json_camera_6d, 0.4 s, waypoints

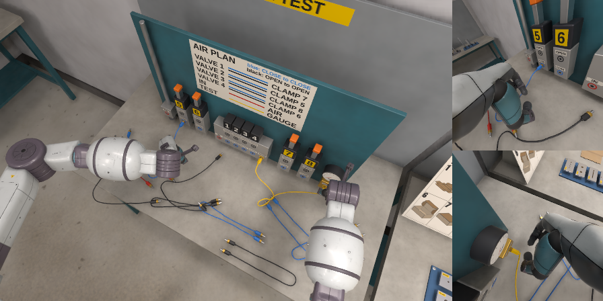R 377 177 1077, -28 -1 96, 78 58 23, 9, tips 24 37 133, 26 79 136, 9 55 93. L -190 14 1184, 22 31 92, 59 72 -38, 9, tips 24 -37 133, 26 -79 135, 8 -54 93. Base. Camera 1949, -3 -47 -88
{"right": {"position": [0.377, 0.177, 1.077], "rotation": [0.558, -0.815, 0.154, 0.781, 0.579, 0.233], "gripper": 0.009, "thumb": [0.024, 0.037, 0.133], "index": [0.026, 0.079, 0.136], "middle": [0.009, 0.055, 0.093]}, "left": {"position": [-0.190, 0.014, 1.184], "rotation": [0.778, -0.628, 0.019, 0.586, 0.715, -0.380], "gripper": 0.009, "thumb": [0.024, -0.037, 0.133], "index": [0.026, -0.079, 0.135], "middle": [0.008, -0.054, 0.093]}, "base": [0.000, 0.000, 0.000]}

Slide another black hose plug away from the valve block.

{"right": {"position": [0.377, 0.177, 1.077], "rotation": [0.558, -0.815, 0.154, 0.781, 0.579, 0.234], "gripper": 0.010, "thumb": [0.024, 0.037, 0.133], "index": [0.026, 0.080, 0.135], "middle": [0.009, 0.055, 0.093]}, "left": {"position": [-0.052, 0.030, 1.253], "rotation": [0.545, -0.835, 0.075, 0.816, 0.508, -0.276], "gripper": 0.009, "thumb": [0.024, -0.037, 0.133], "index": [0.026, -0.079, 0.135], "middle": [0.008, -0.054, 0.093]}, "base": [0.000, 0.000, 0.000]}
